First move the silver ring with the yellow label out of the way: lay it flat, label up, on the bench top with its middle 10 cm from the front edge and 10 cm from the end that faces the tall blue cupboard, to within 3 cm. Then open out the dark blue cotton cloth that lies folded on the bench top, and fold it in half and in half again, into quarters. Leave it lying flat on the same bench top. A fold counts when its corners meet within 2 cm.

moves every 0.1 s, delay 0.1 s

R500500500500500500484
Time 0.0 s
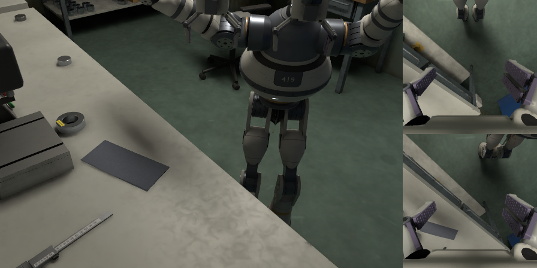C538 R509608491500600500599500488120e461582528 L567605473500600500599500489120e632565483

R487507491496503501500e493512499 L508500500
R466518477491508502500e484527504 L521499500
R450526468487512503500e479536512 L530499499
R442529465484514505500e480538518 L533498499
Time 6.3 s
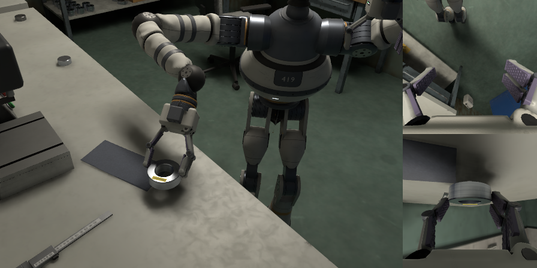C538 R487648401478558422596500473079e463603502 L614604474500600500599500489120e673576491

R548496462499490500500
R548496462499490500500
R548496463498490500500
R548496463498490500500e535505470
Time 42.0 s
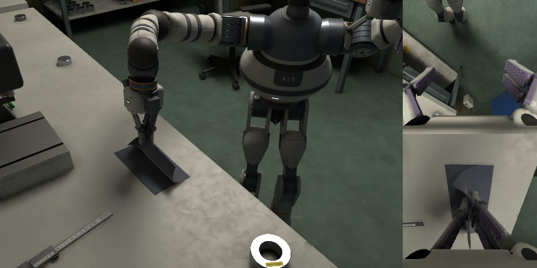C538 R466647429494600495577508563002e467600499 L614604474500600500599500489120e673576491

R500500500500500500540
R500500500500500500540
R500500500500500500540
R500500500500500500540
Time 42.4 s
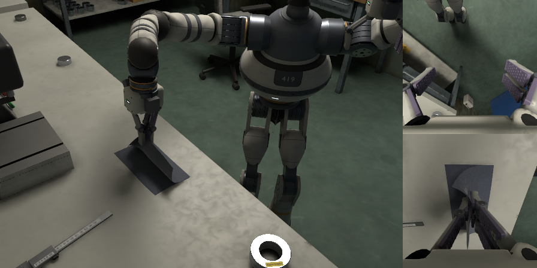C538 R466646429494600494577508563012e467600499 L614604474500600500599500489120e673576491

R500500500500500500540
R500500500500500500526
hold
hold
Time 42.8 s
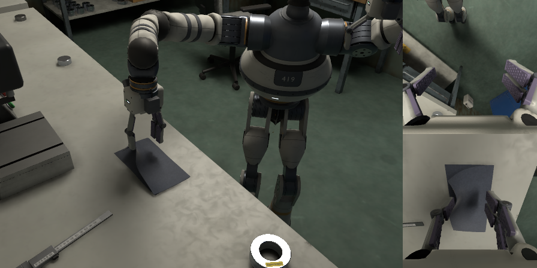C538 R466646429494600494577508563060e467600499 L614604474500600500599500489120e673576491

R495501496499500502500
R489503491497500504500
R486505489496500505500
R486505488496500505500
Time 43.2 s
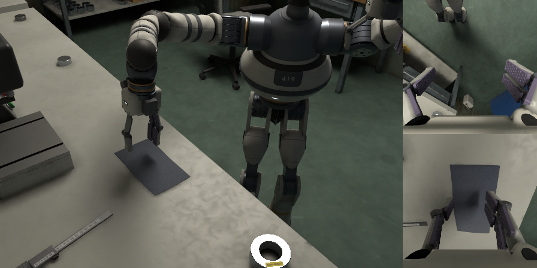C538 R463648427490599492577513563060e468600498 L614604474500600500599500489120e673576491

R485504488496500506500e501505497
R485504488496500506500
R485504488495500506500
R485503488495500505500
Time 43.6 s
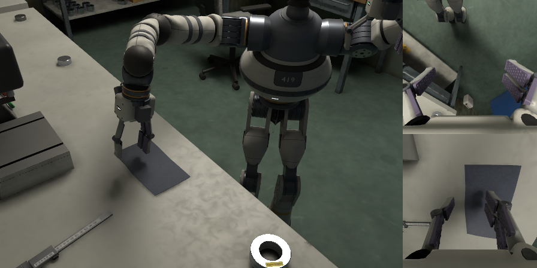C538 R457649422483598486575522562060e468601497 L614604474500600500599500489120e673576491

R485504488495500505500
R485505489496500505500
R490503492497500504500
hold
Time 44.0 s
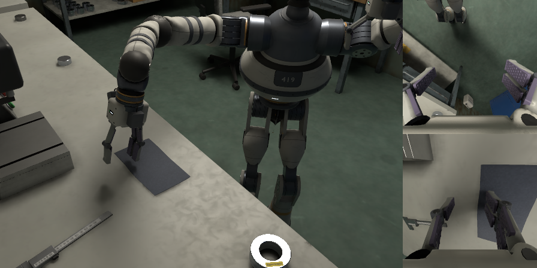C538 R452651418477596481574530560060e469602496 L614604474500600500599500489120e673576491

hold
R500500500
hold
R501498500500503500540
R505493501499511498540
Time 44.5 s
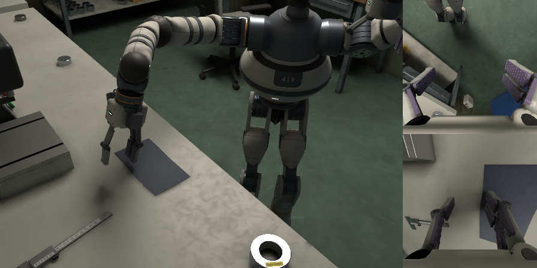C538 R452651417476595481574530560060e469602496 L614604474500600500599500489120e673576491

R509492502499520495540
R512497503499528493540
R513503503500532493536
R514506503500534493500e511504487
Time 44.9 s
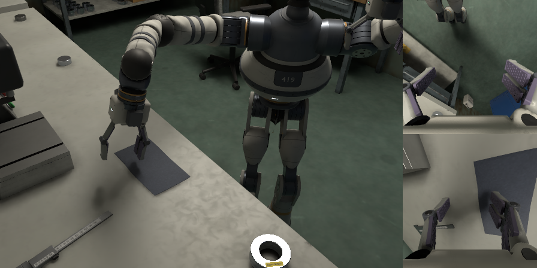C538 R455649418478597486590526535100e473601493 L614604474500600500599500489120e673576491

R514506503500534493500e510506490
R514506503499534492500
R514506503499533492500
R514507503499533492500
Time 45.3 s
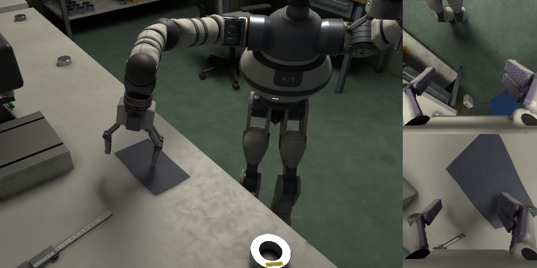C538 R461651420484599495598516490104e476603489 L614604474500600500599500489120e673576491

R514506503499533493500
R514506503500533493500
R514506503500534492500
R513507503499534492500
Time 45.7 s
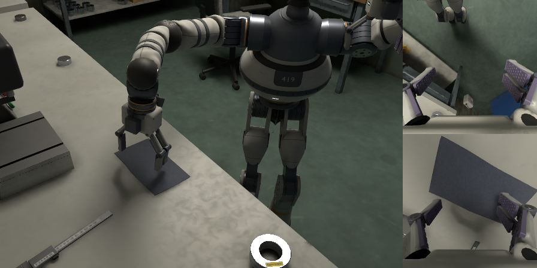C538 R466654421492600500585506447104e477603488 L614604474500600500599500489120e673576491

R511508502499529493500e494507503
R507510502499517496500
R504512501500507498500
R502511500
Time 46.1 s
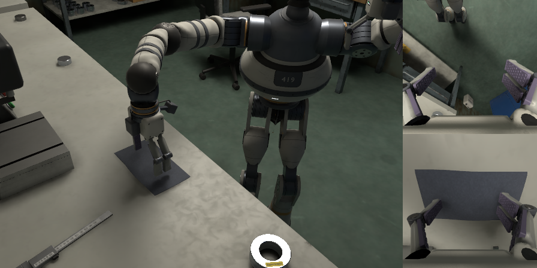C538 R470657422499600500563500422104e475606489 L614604474500600500599500489120e673576491

R501510501
R500506500
hold
hold
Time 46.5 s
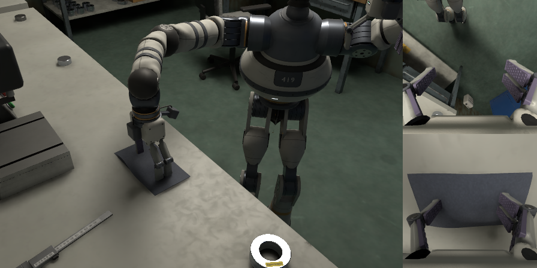C538 R470660422500600500562500422104e475606489 L614604474500600500599500489120e673576491

hold
hold
R500502504500492500500
R501502508500484500500
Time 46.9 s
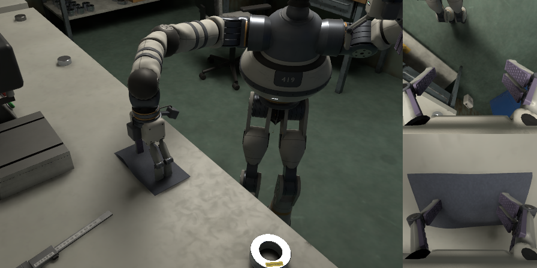C538 R471660422500600500565500424104e474606489 L614604474500600500599500489120e673576491

R501502512500478500500
R501502514500475500500
R501502515501471500500
R502502516501468500500e487503514
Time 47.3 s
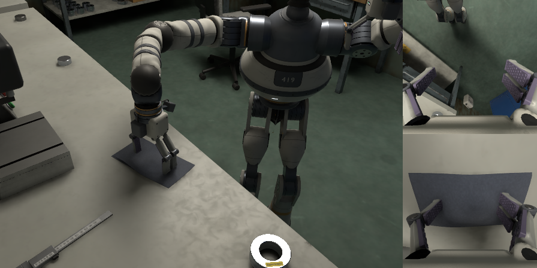C538 R471660427500600499586500449104e469605495 L614604474500600500599500489120e673576491

R502502518501466500500e487503514
R502502519501465500500e487503515
R502502519501465500500e488502515
R502503519501464500500e488504515
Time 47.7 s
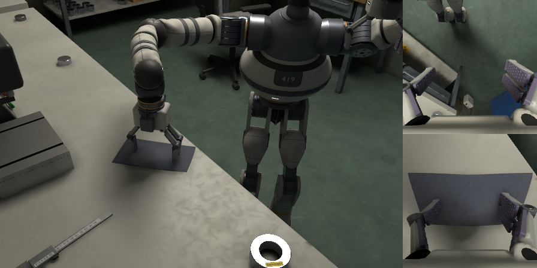C538 R472660434500600499600500493104e464606501 L614604474500600500599500489120e673576491

R502502518501465500500
R502502518501467500500
R502502516501470500500
R502502515501472500500
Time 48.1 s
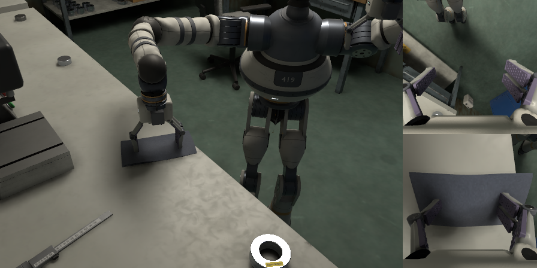C538 R473660441500600499593501537104e459607507 L614604474500600500599500489120e673576491

R501502513501475500500
R501502511501479500500
R500502507501487500500
hold
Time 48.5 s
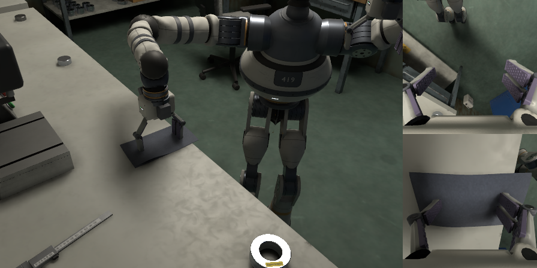C538 R474660445500600499579501561104e458607511 L614604474500600500599500489120e673576491

hold
hold
R502488502500500501490
R507475504498500503490e500494503
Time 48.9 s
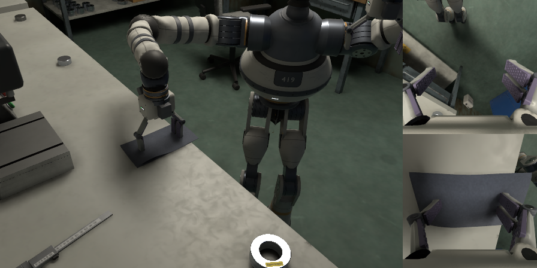C538 R474659445500600500579500562103e458607511 L614604474500600500599500489120e673576491

R517473509492500510460
R527481516487500518460
R534488519485500522468
R536489520484500522500
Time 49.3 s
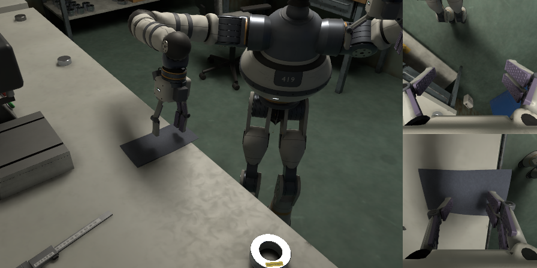C538 R483650451479596484576526560063e457603515 L614604474500600500599500489120e673576491

R537490520484500522500
R534490519485499520500
R522494513490499513500
R509497505496500505500
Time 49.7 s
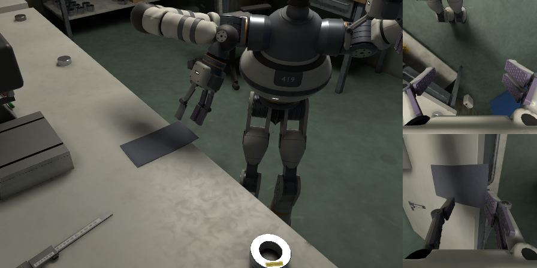C538 R495646458456582464564557551060e461597510 L614604474500600500599500489120e673576491

hold
hold
hold
hold
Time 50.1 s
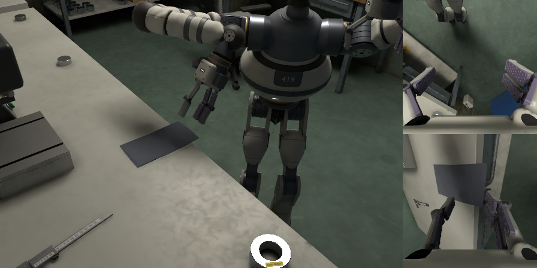C538 R496646458455582464564557551060e461597509 L614604474500600500599500489120e673576491

hold
R499515499e501499499
R498529498500501500500e501502497
R496536497
R495532496
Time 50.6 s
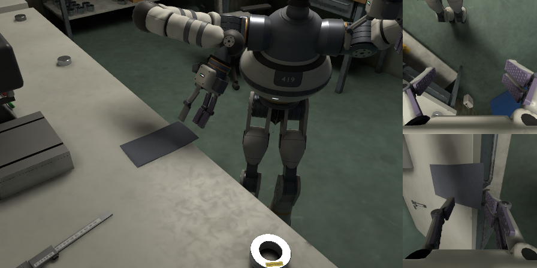C538 R495653457455582465565557550060e462598508 L614604474500600500599500489120e673576491

R491521494
R488508491
R487496491
R490488492
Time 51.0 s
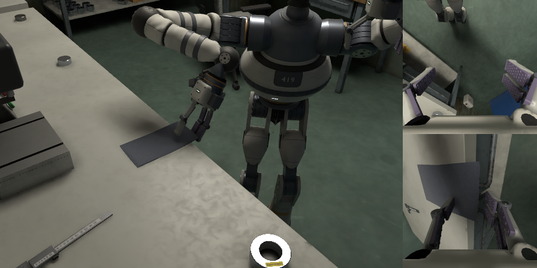C538 R491660454455582465565557550060e460600509 L614604474500600500599500489120e673576491

R492484494
R494483496
R496489498
hold
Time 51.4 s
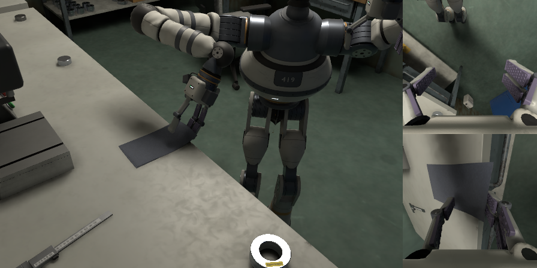C538 R488654452455582465565557550060e459599511 L614604474500600500599500489120e673576491

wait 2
R500500500500500500460
R500500500500500500460
R500500500500500500460
hold
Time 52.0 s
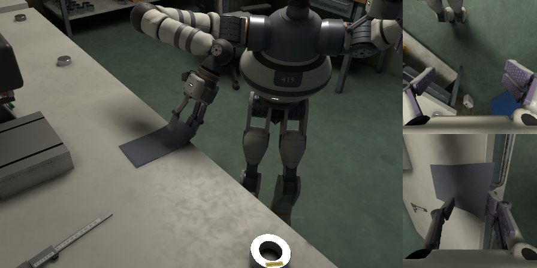C538 R488654452455582465565557550059e460599511 L614604474500600500599500489120e673576491

R500500500500500500460
R500500500500500500467
hold
hold
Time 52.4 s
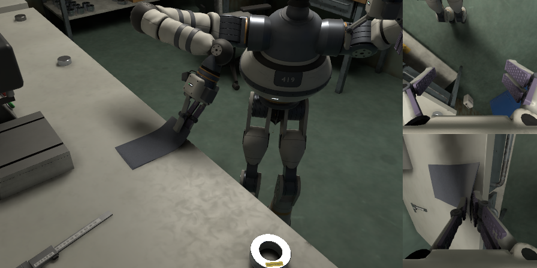C538 R488653452455582465565557550003e460598511 L614604474500600500599500489120e673576491

hold
hold
hold
hold
R499489499510499489500
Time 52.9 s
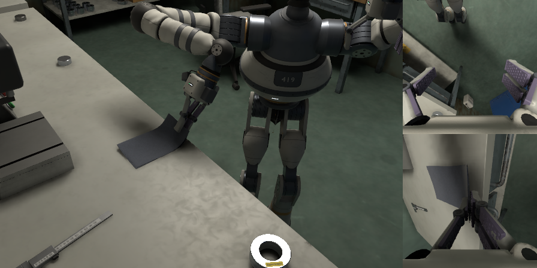C538 R488653452455582464565558550003e460598511 L614604474500600500599500489120e673576491

R497478497519498477500
R490470492525499468500e498499504
R483471487525500466500
R477474481519500474500
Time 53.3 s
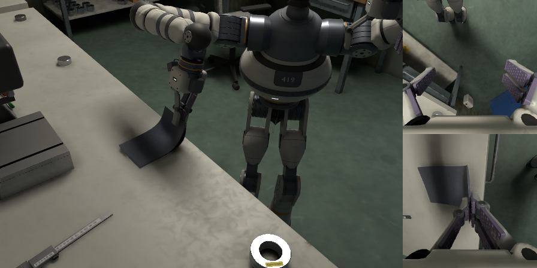C538 R485644450489599493577513562003e459598512 L614604474500600500599500489120e673576491

R473476477512500484500
R470485476507500492500
R468497475505500495500
R468510476504500495500
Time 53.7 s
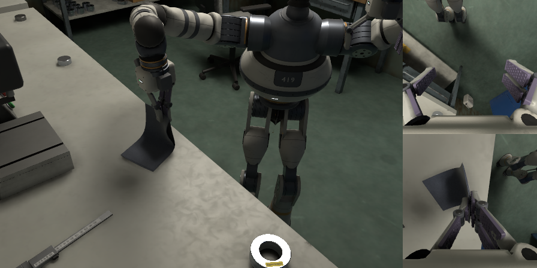C538 R474637440509599507577489563003e467596502 L614604474500600500599500489120e673576491

R471519478504500496500
R479524484504501497500
R486524489504501497500
R492517495
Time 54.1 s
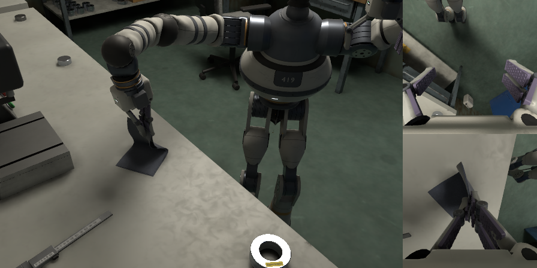C538 R465645433516598512576480561003e476601489 L614604474500600500599500489120e673576491

R497508498501500500500
hold
R500501500
hold
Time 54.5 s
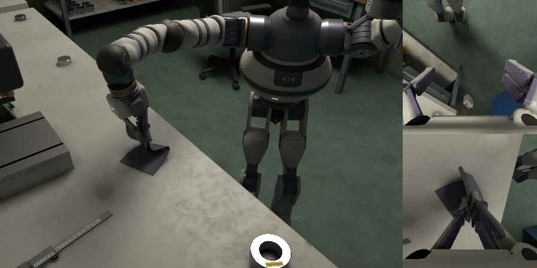C538 R464647433517598513576479561003e478602488 L614604474500600500599500489120e673576491

hold
hold
R500500500500500500540
R500500500500500500540
R500500500500500500540
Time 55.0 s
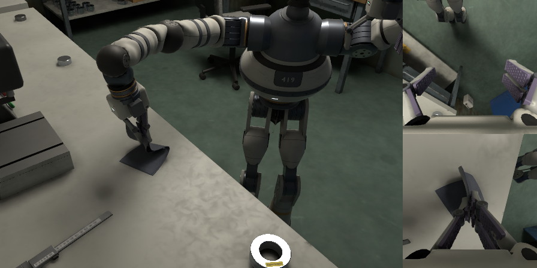C538 R464647433517598513576479561007e478603487 L614604474500600500599500489120e673576491

R500500500500500500540
R500500500500500500540
R500500500500500500540
R500500500500500500540
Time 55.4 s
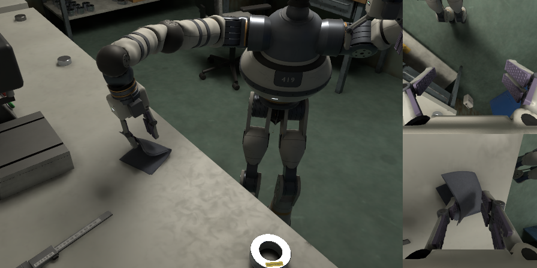C538 R464647433516598513576479561063e478603487 L614604474500600500599500489120e673576491

R500500500500500500540
R500500500500500500519
hold
hold
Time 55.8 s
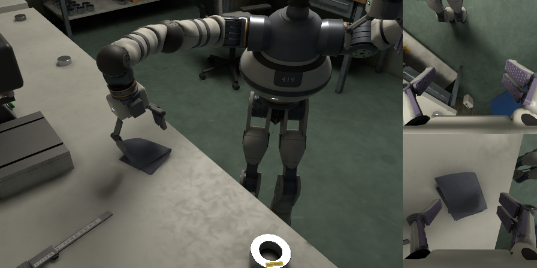C538 R464647433517598513576479561104e478603487 L614604474500600500599500489120e673576491

hold
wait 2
R498488500495497506460
R497479500491495511460
R494482502491495510460
